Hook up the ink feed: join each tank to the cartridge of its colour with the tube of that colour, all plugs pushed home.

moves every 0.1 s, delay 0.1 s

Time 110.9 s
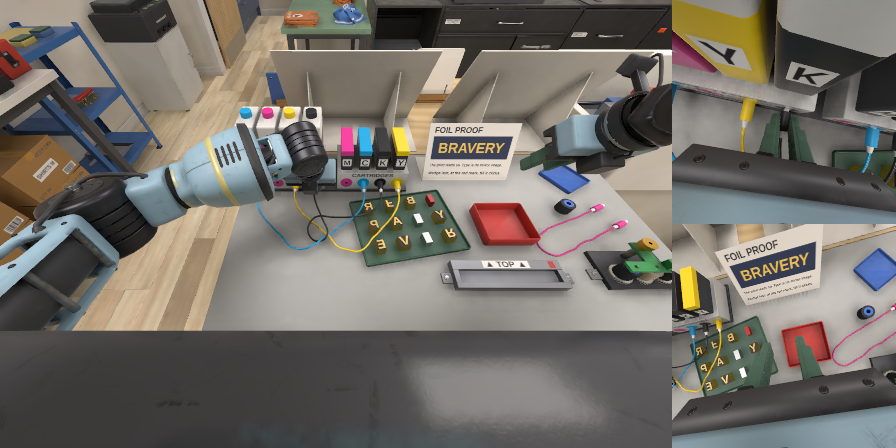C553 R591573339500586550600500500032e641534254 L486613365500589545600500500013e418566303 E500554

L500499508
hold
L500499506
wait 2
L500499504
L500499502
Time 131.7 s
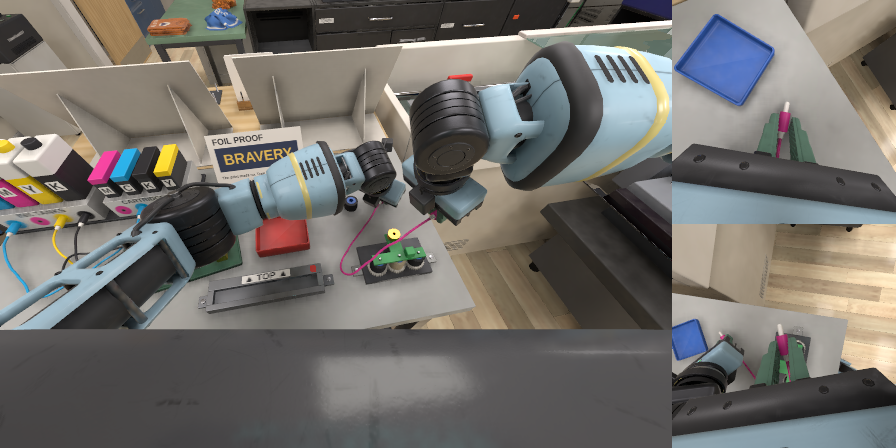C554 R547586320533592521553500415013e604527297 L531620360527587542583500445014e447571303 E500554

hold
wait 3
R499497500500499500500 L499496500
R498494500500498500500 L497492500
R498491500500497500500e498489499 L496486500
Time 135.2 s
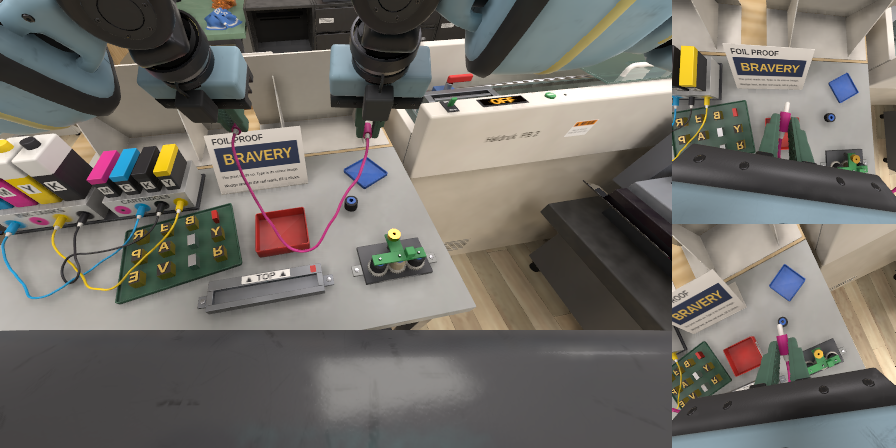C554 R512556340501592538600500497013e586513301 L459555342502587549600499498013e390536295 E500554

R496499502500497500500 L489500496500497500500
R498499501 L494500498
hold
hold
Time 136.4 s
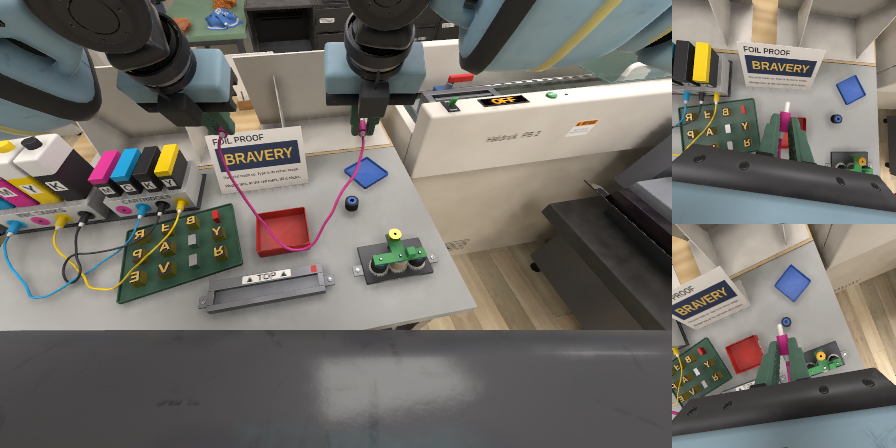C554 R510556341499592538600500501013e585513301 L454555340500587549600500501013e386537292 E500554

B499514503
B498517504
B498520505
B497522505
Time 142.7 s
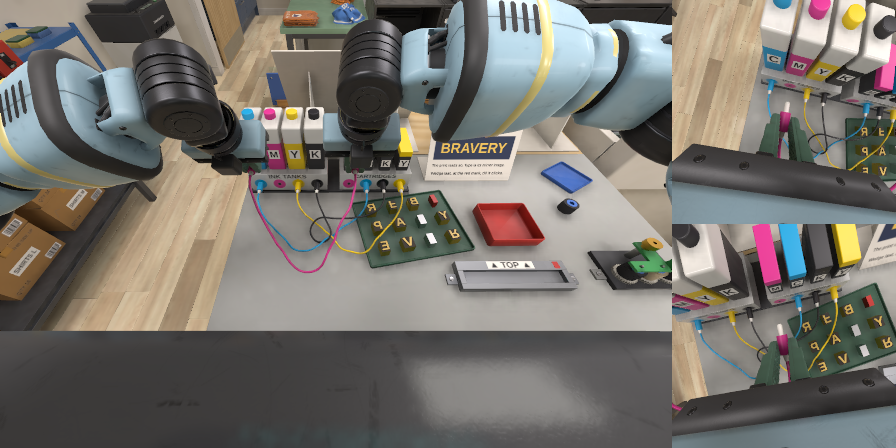C554 R509580343500593538600500501013e584524305 L459579343500587549600499501013e388548293 E500554

R500533506 L505530507
R500533508 L505532507
R499530510e496514502 L504531510
R498527512 L502531512
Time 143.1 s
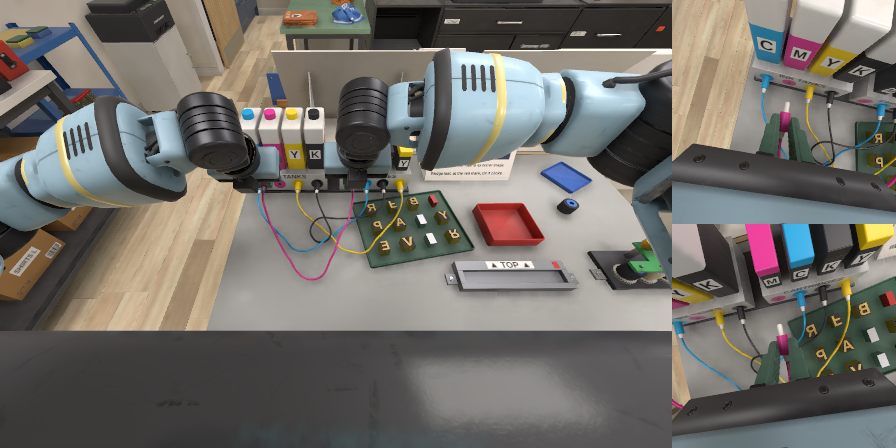C554 R509594346500593538600500501013e583532306 L462593346500587549600500501013e390555293 E500554

R499526515 L500529514
R500527516 L498528515
R501523516 L499522515
R501520514 L501519514
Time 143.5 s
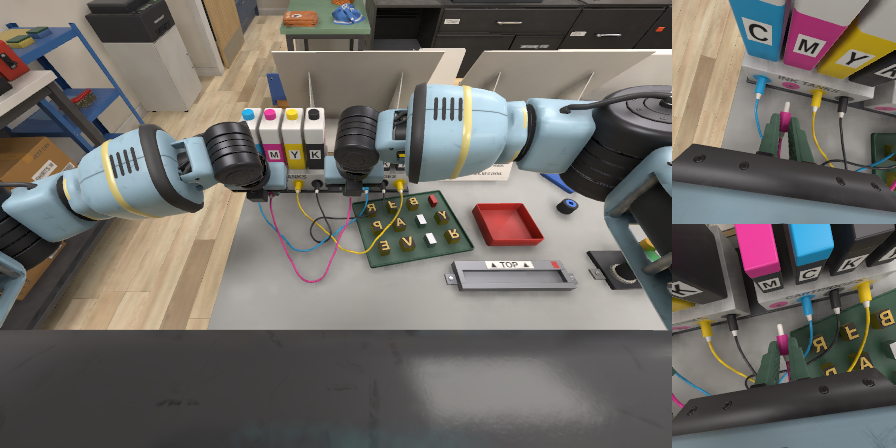C554 R508606353500593538600500501013e580539307 L461605353500587548600500501013e392561293 E500554

R500517511 L501517511
R499514509 L500513509e504502502
R499511507 L499510507
R501508505 L500507505
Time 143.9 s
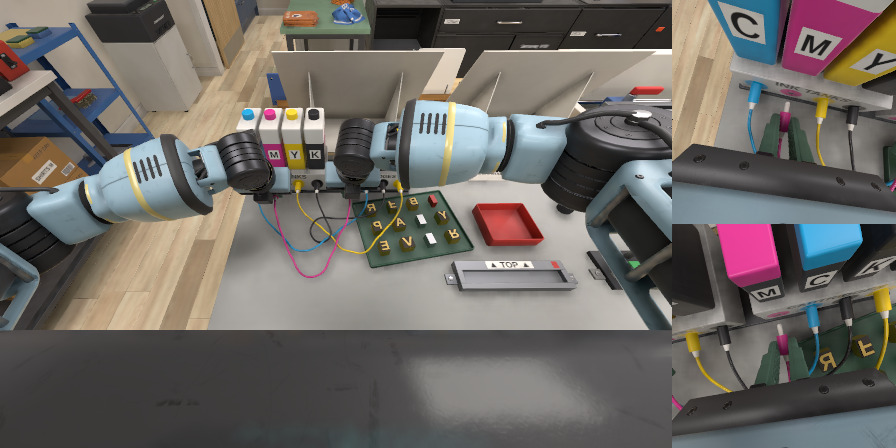C554 R508613358500593538600500501013e578544308 L462612358500587549600500501013e394564294 E500554

L500504502
hold
R500500500
hold
hold
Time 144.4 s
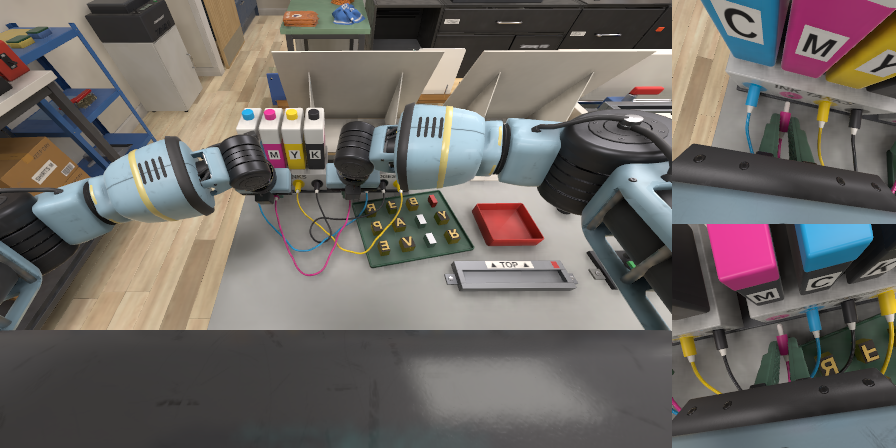C554 R509614359500592538600500501013e577545308 L462613359500587549600499501013e394564294 E500554

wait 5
R500500501
R500500503
R499500504
R499500503
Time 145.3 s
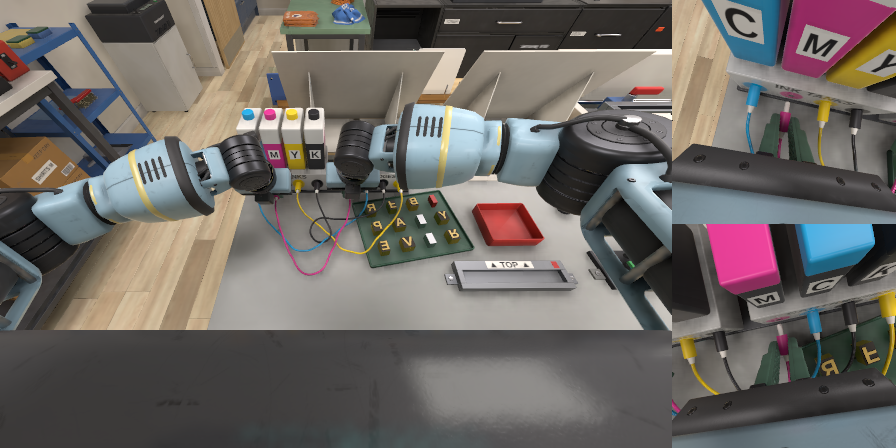C554 R508614360500592538600500501013e577546308 L462613359500587549600499501013e394564294 E500554

R500500503
R501500503e499497500
R501500503
R500499504
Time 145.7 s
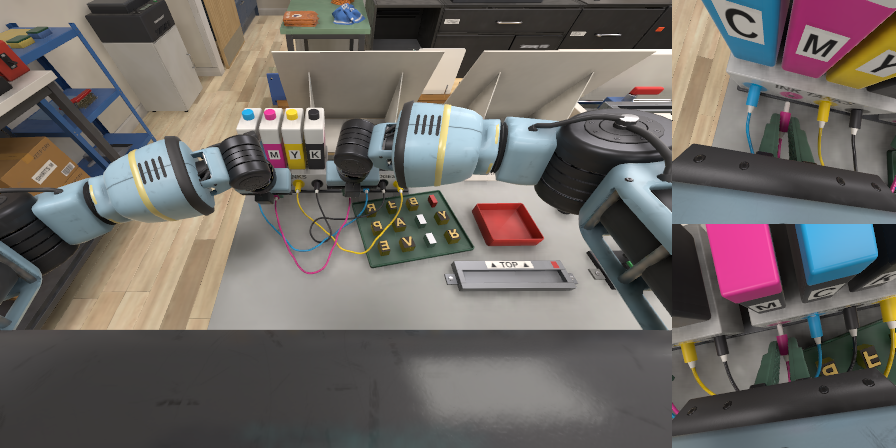C554 R509614361500592538600500501013e577545308 L462614359500587549600499501013e394564294 E500554

R500500503
R500500503
R500500504
R500500504
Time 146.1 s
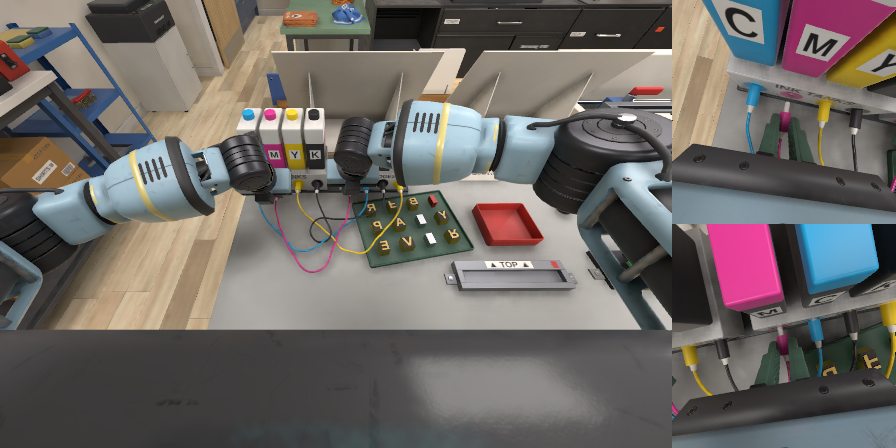C554 R509614362500593538600500501013e576545308 L462614359500587549600499501013e395564294 E500554

R500500505
R500500505
R500500505
R501501505
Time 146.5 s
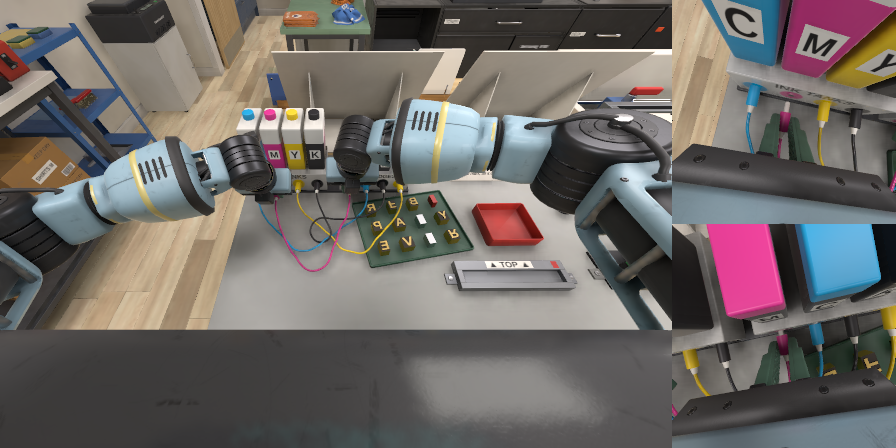C554 R508614363500593538600500501013e575545308 L462614359500587549600499501013e394564294 E500554

R501501506
R500501507 L500501501
R500501507
R500500508
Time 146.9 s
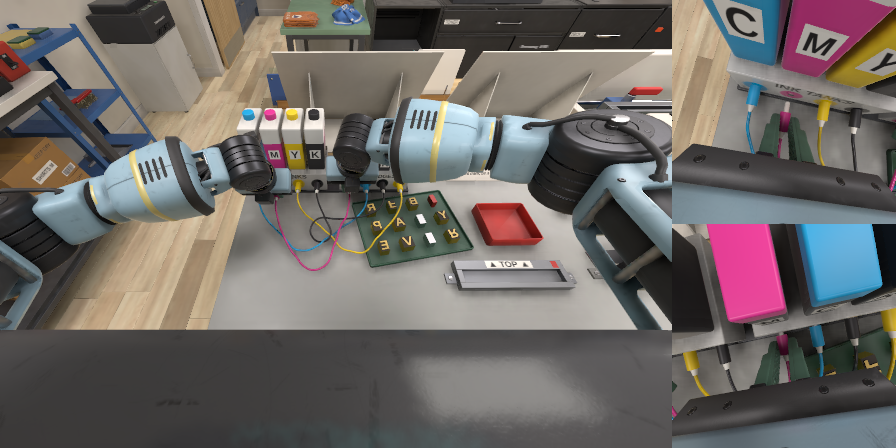C553 R508614365500593537600500501013e575546309 L462614359500587549600499501013e394564294 E500554

hold
hold
hold
R500500503
R500501502
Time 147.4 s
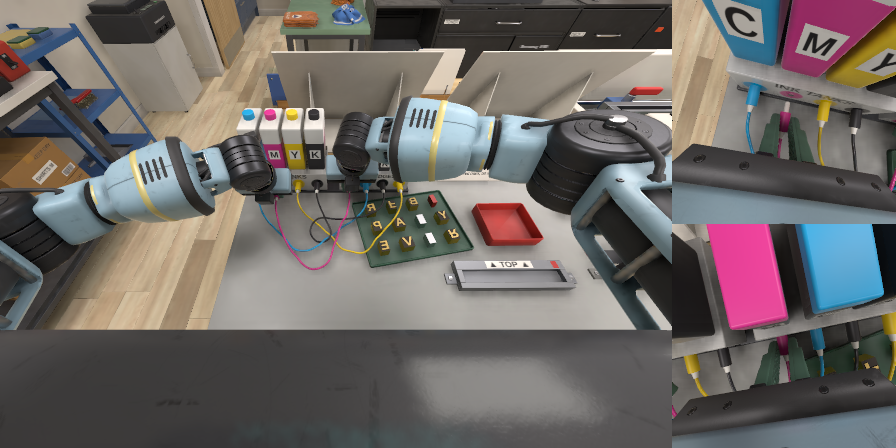C553 R508614365500593537600500501013e574546309 L462614359500587549600499501013e395564294 E500554

R500501500
hold
hold
hold
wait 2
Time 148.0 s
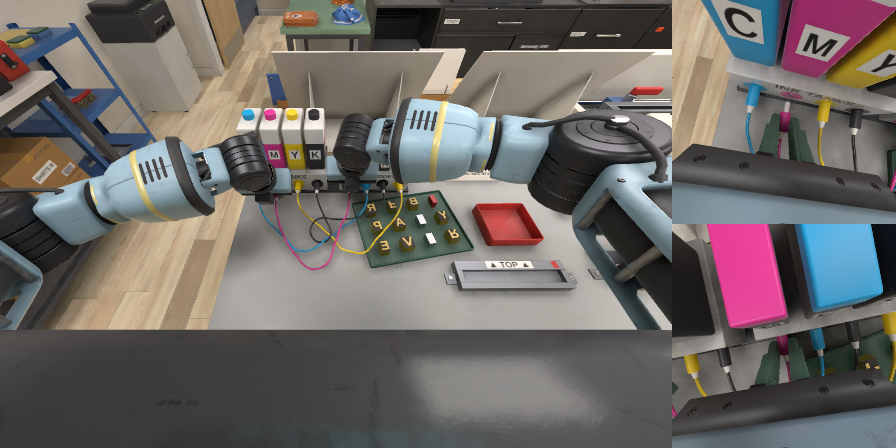C554 R509614365500592538600500501013e575546308 L462614359500587549600499501013e395564294 E500554

hold
R500501499
R499501498
hold
R499500497
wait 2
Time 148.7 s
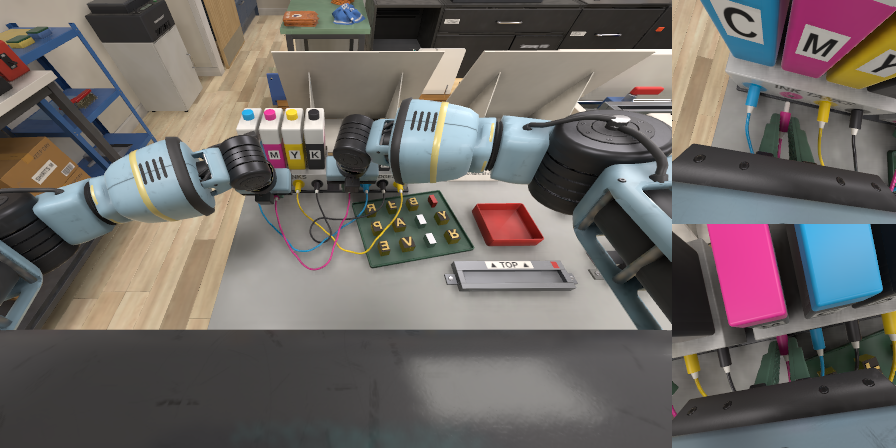C554 R508614365500592539600500501013e575546308 L462614359500587549600499501013e395564294 E500554

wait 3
L501499500
L501499502
L502499503
L502500503
L502500503
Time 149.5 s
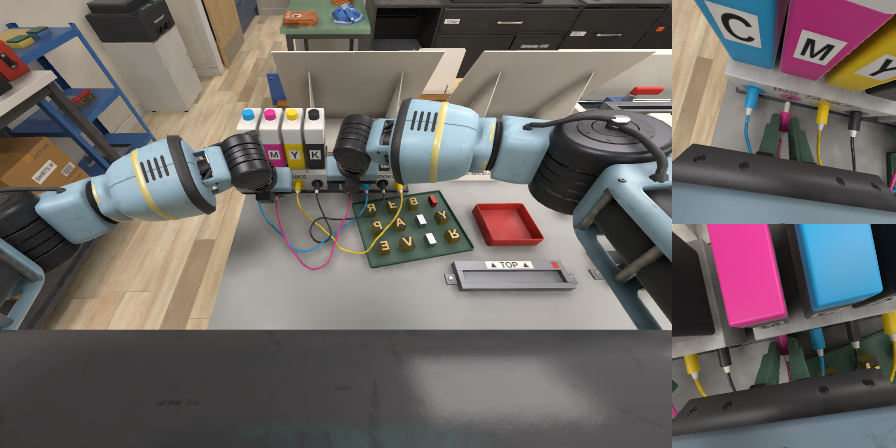C554 R508614365500592539600500501013e575546308 L462614360500587549600499501013e395564294 E500554

L501500503
L501500503
L500500502
L500499502
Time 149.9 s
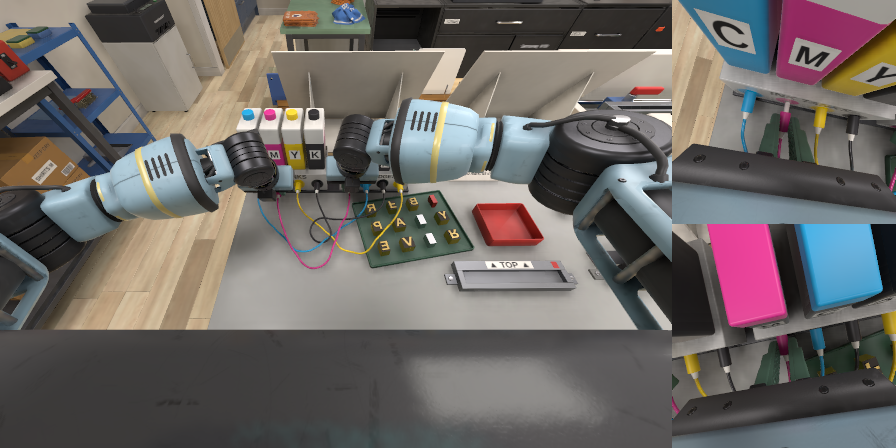C554 R508614365500592539600500501013e575546308 L463614361500587549600499501013e396564295 E500554

L500499503
L501500504
L501501504
L501500503500501500500
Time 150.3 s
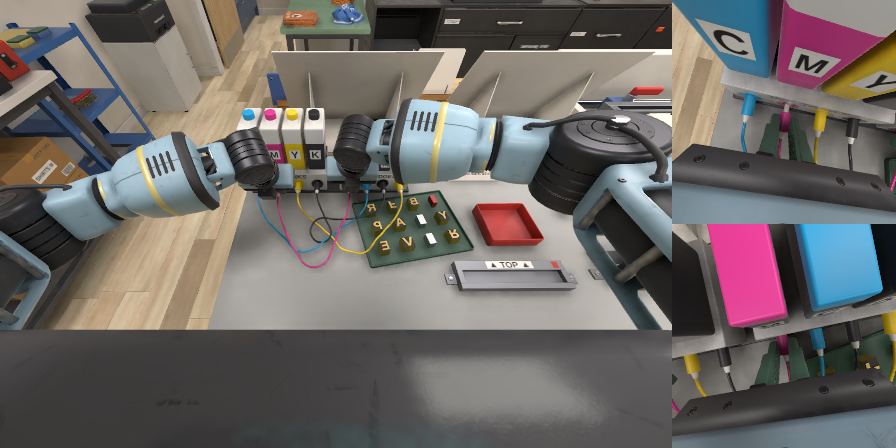C554 R509614365500592539600500501013e575546308 L462614362500587549600500501013e397564295 E500554

L501500503
L501500504
L501500504
L501500504
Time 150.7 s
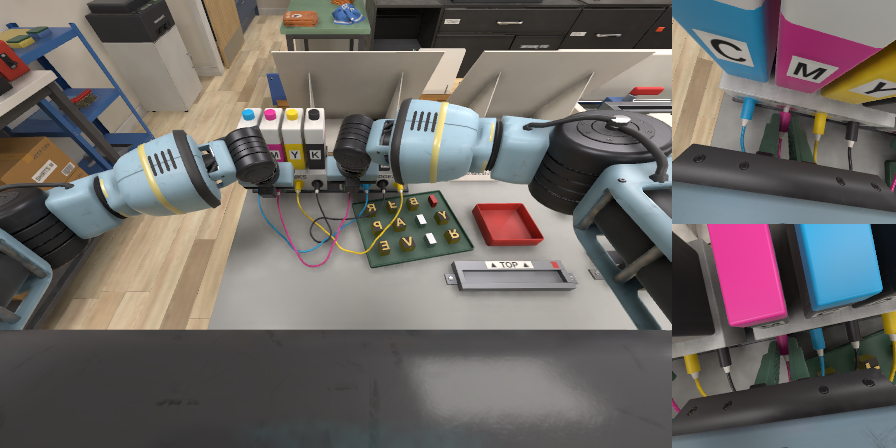C554 R509614365500592539600500501013e575546308 L462614363500588548600500501013e397564296 E500554

L501500505
L501501506
L501501507
L501501508
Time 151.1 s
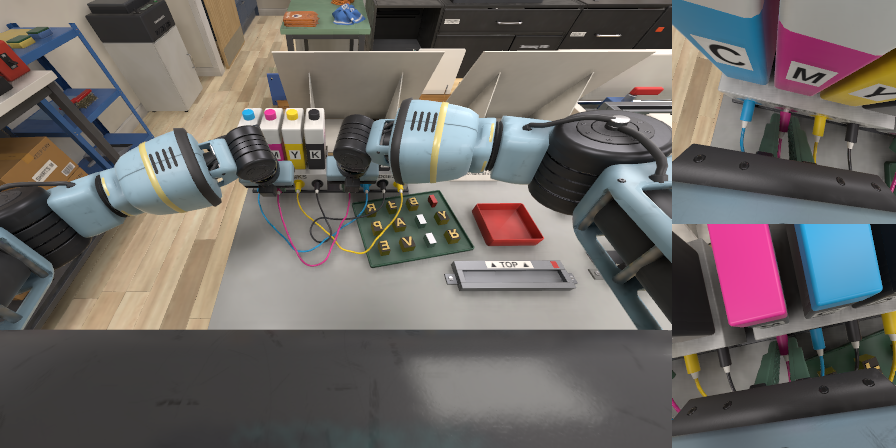C554 R509614365500592539600500501013e575546308 L462614364500588548600500501013e398564296 E500554

L502501507
L502501506
hold
hold
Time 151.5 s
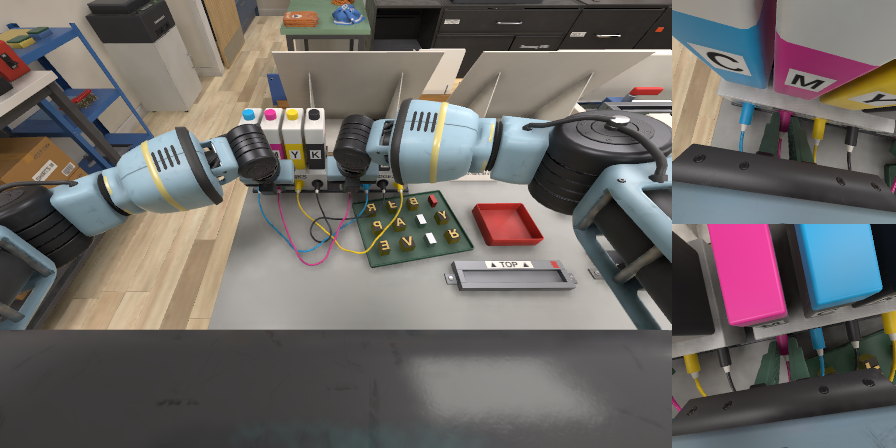C553 R509614365500592539600500500013e575546309 L462614365499588548600500501013e399564297 E500554

L501500504
L500500501
L500500500
L501499499
hold
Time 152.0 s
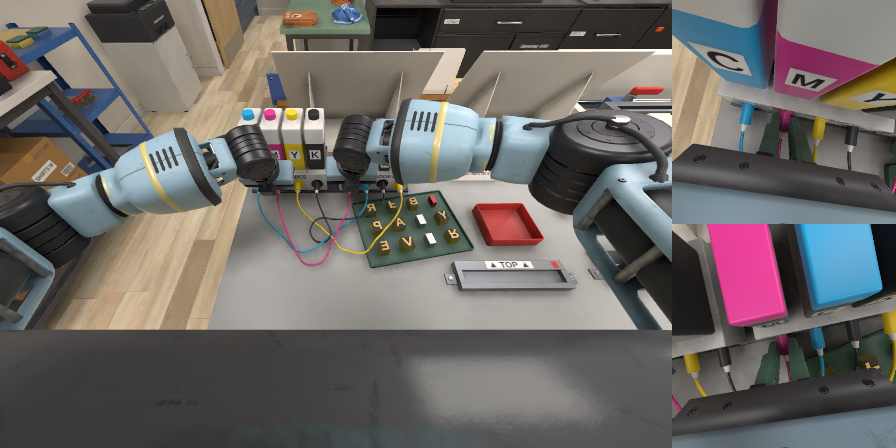C554 R508614364500592539600500501013e575546308 L462614365500588548600500501013e398564296 E500554

L501499499
hold
hold
hold
R500500499500500500500
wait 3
R500500499500500500515 L501499498500500500515
hold
hold
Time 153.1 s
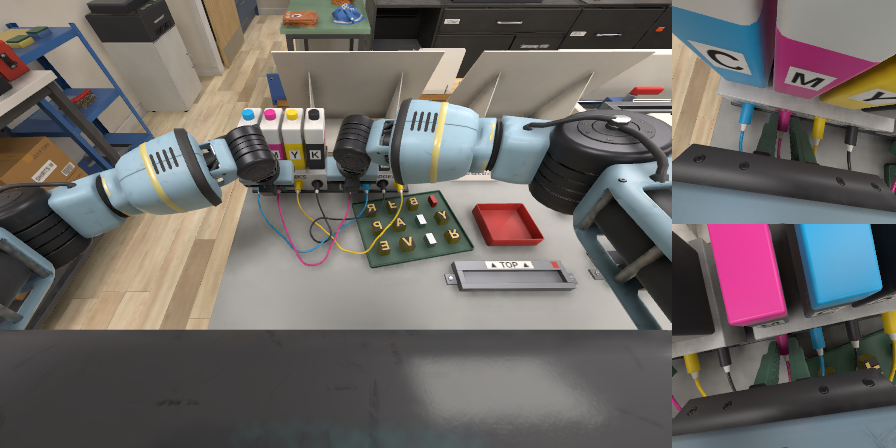C554 R509614364500592539600500500022e575546308 L463613365500587549600500501024e398564296 E500554

hold
L499501501
hold
hold
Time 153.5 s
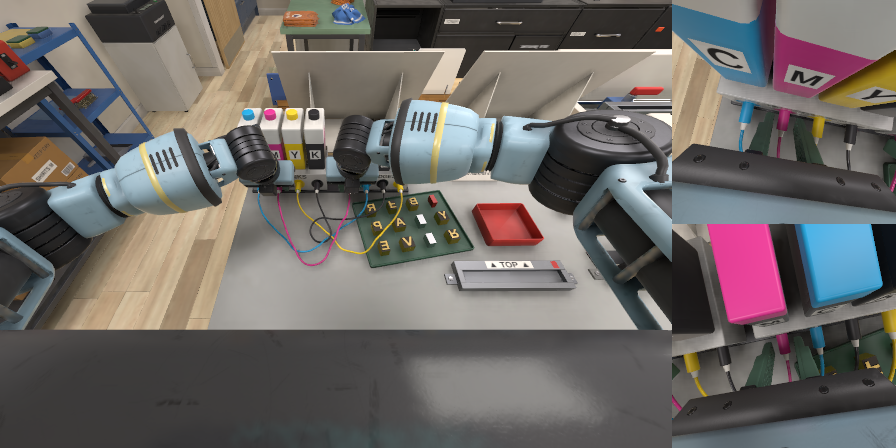C554 R508614364500592539600500500028e575546308 L462613365500587549600500501028e398564296 E500554

hold
R500496498 L500497498
R501492495 L500493497
R502487493 L500489495
R502484492 L499486492
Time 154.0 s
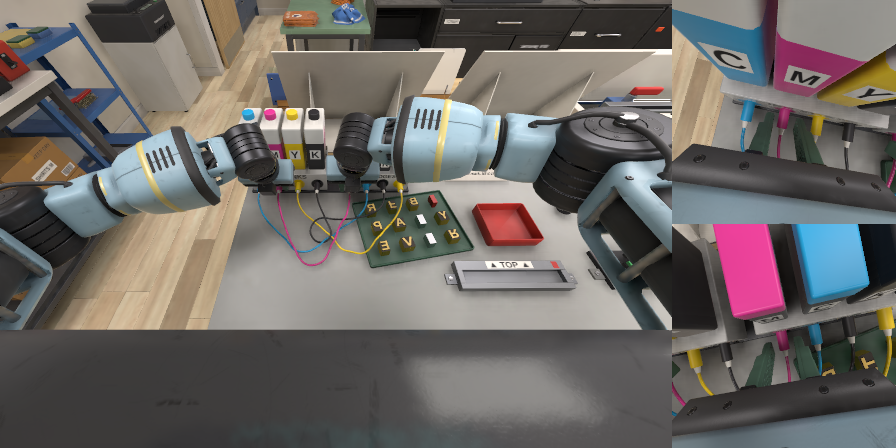C554 R509612363500592539600500500028e576545308 L462612364500587549600500501028e398564296 E500554

R503479490 L498482489
R507476488 L497480486
R511472486 L496477483
R515470485501500500540e521480494 L494475482500500500540
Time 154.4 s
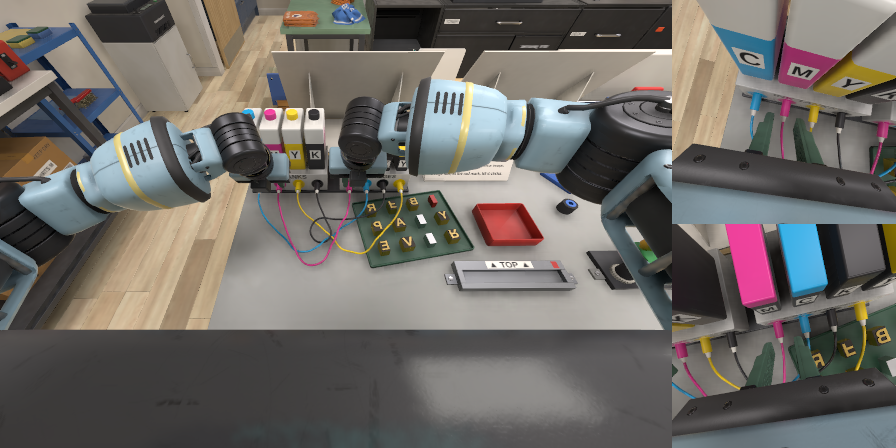C554 R511603358500592539600500501028e580540307 L462604358500587549600500501028e395561295 E500554

R517470483502500500540 L492474481500500500540
R519473481502500500540 L491475481500500501540
R521476480502500500540 L490476480500500501540e487486494
R523477481502500500540 L489477480500500500540
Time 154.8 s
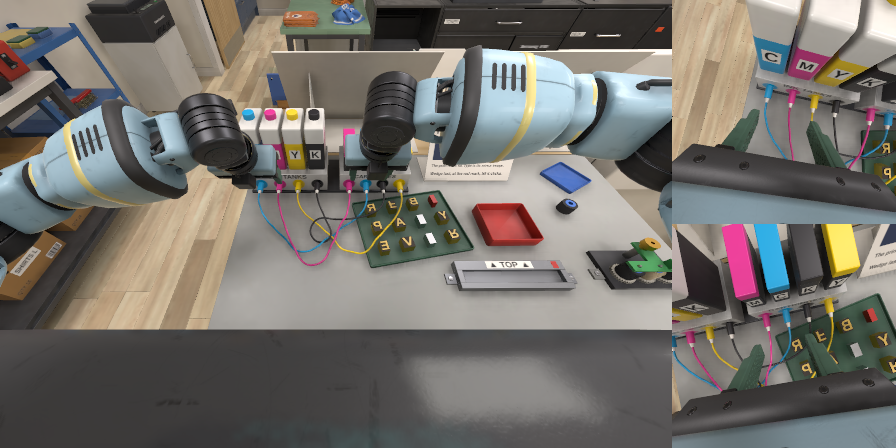C554 R519590351500591542600500501065e590533304 L458592350500587549600500500074e389557293 E500554

R526478481502500500538 L488478480500500500529
R527481481502500500500e530488483 L487479480
R529482481502500500500 L486479479
R528483482502500500500 L485480478
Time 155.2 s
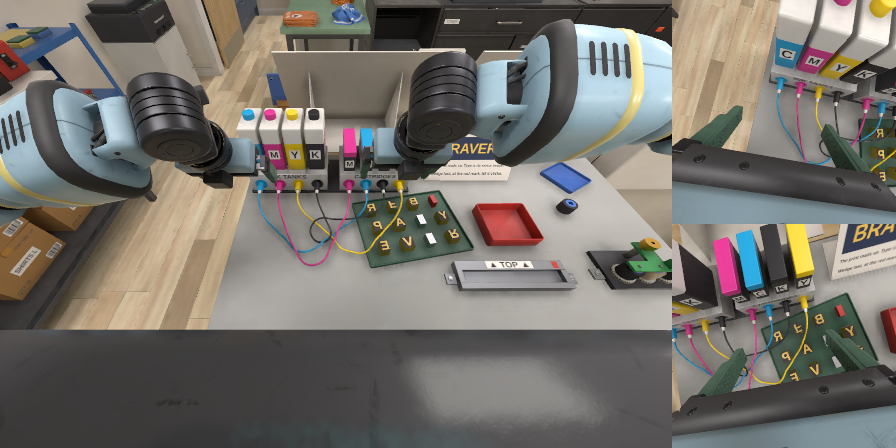C554 R530581342499589545600501501110e603527298 L452583341500587550600500500110e383551289 E500554

R526486485502500500500 L486483480500500500500
R523489489502500500500 L487485482
R520491491 L489488485
R517492492501500499500 L491490488
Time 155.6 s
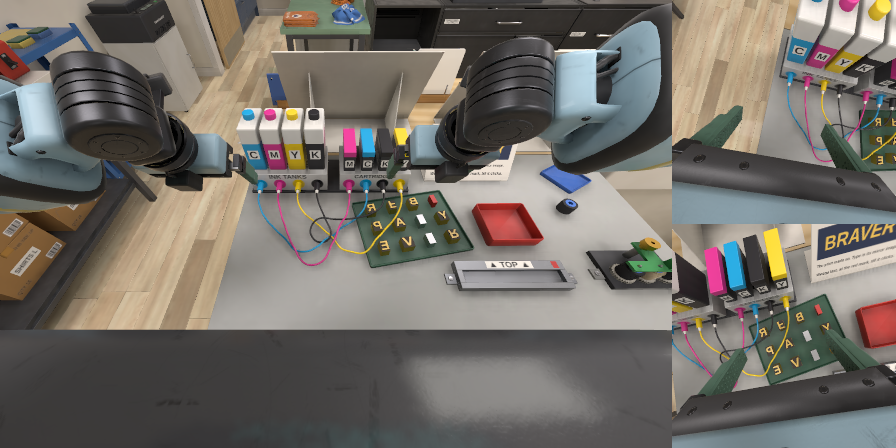C554 R541575336499588548600501501110e615526289 L447575333500587550600500500110e376548283 E500554

R513494494 L493494491
R508496496501500500500 L494496494
R504499498 L497498496
R501500500 L499499499
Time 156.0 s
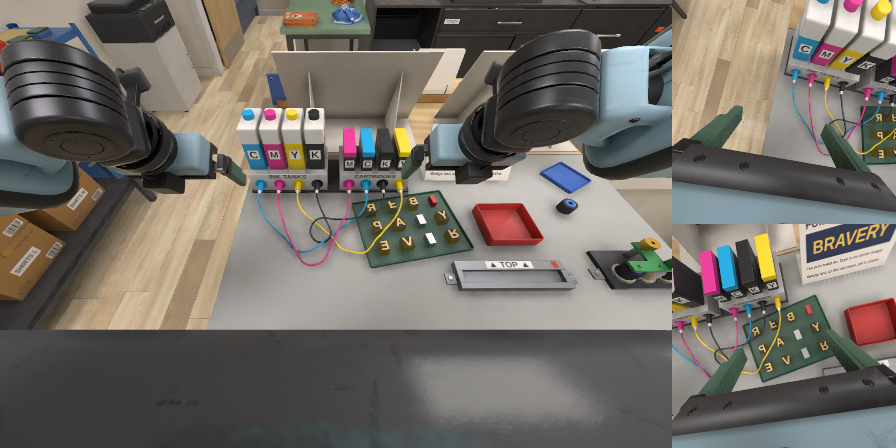C554 R546573334499587549600500501110e620525285 L444573329500587550600500500110e373546280 E500554

hold
hold
hold
hold
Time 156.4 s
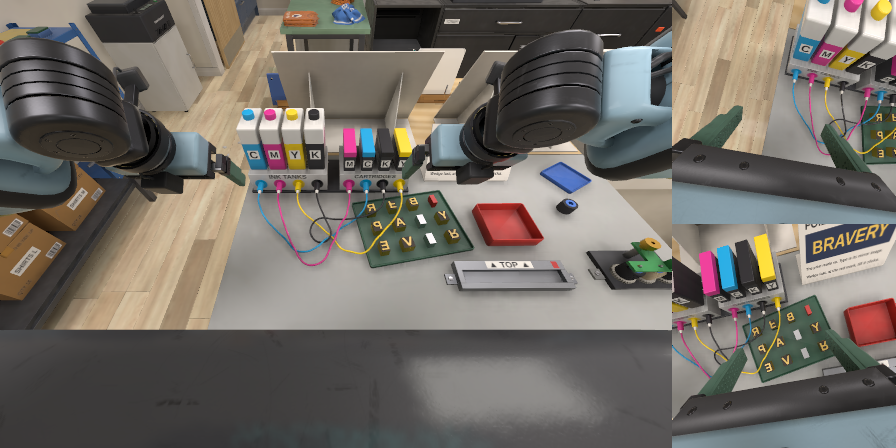C554 R546573334499587549600500501110e620525284 L444573329500587550600500500110e373546280 E500554

hold
hold
hold
hold
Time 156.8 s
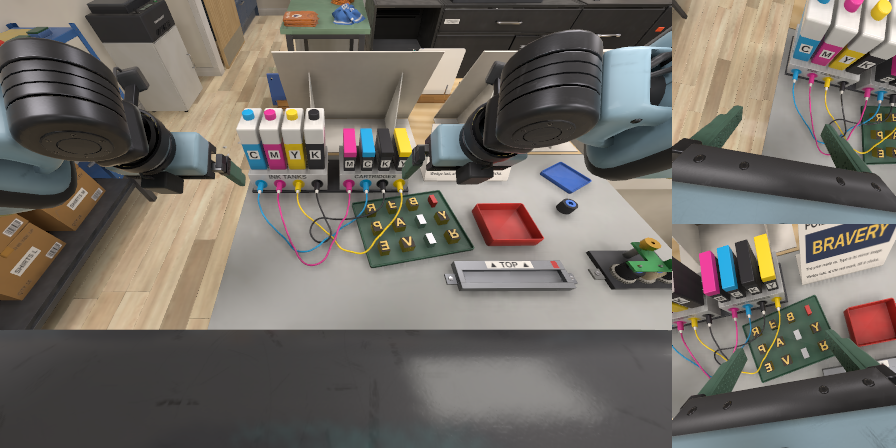C554 R546573334499587549600500501110e620525284 L444573329500587550600500500110e373546280 E500554

hold
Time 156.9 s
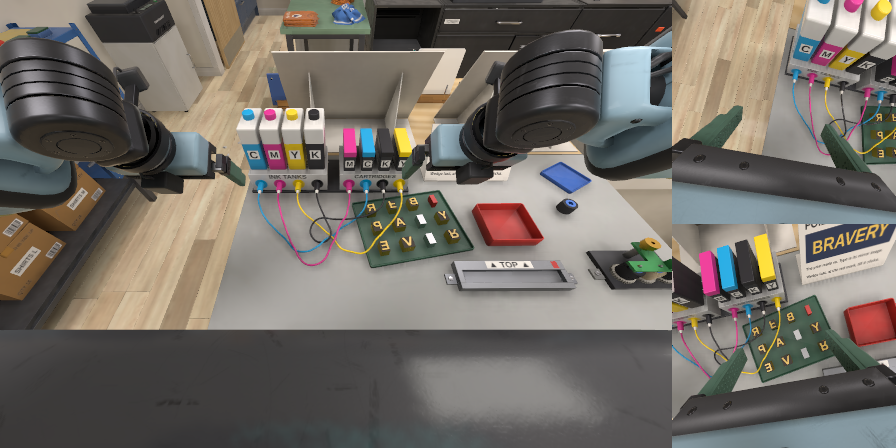C554 R546573334499587549600500501110e620525284 L444573329500587550600500500110e373546280 E500554

hold
hold
hold
hold
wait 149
done
